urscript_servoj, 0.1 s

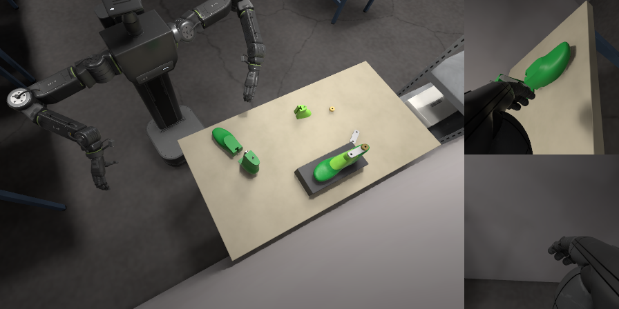R joints 100 96 -106 128 46 -64 88, 451 -410 123, 22 15 -96, 77 -63 8, 81, tips 13 -23 95, 18 102 96, 3 103 97, -11 103 94, -24 100 76. L joints 28 102 -40 117 120 -36 -59, 431 366 124, 26 6 -96, -51 85 -9, 81, tips 12 24 96, 18 -102 96, 3 -102 97, -10 -103 94, -24 -100 76. Torso joints 704. Base. Camera 963 -157 1099, -28 23 -93, 57 82 3
servoj([1.7504, 1.6698, -1.8569, 2.2427, 0.7997, -1.1087, 1.5393]) # right
rq_move(0) # right
set_thumb([0.013, -0.023, 0.095]) # right
set_index([0.018, 0.102, 0.096]) # right
set_middle([0.003, 0.103, 0.097]) # right
set_ring([-0.011, 0.103, 0.094]) # right
set_little([-0.024, 0.100, 0.076]) # right
servoj([0.4841, 1.7737, -0.6979, 2.0469, 2.0964, -0.6202, -1.0328]) # left
rq_move(0) # left
set_thumb([0.012, 0.024, 0.096]) # left
set_index([0.018, -0.102, 0.096]) # left
set_middle([0.003, -0.102, 0.097]) # left
set_ring([-0.010, -0.103, 0.094]) # left
set_little([-0.024, -0.100, 0.076]) # left
set_torso([0.704])
set_base([0.000, 0.000, 0.0000])

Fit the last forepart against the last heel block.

set_thumb([0.013, -0.024, 0.095]) # right
set_middle([0.003, 0.102, 0.097]) # right
servoj([0.4837, 1.7734, -0.6972, 2.0469, 2.0954, -0.6206, -1.0319]) # left
set_thumb([0.012, 0.022, 0.097]) # left
set_index([0.017, -0.100, 0.098]) # left
set_middle([0.003, -0.094, 0.099]) # left
set_ring([-0.010, -0.101, 0.095]) # left
set_little([-0.024, -0.100, 0.077]) # left
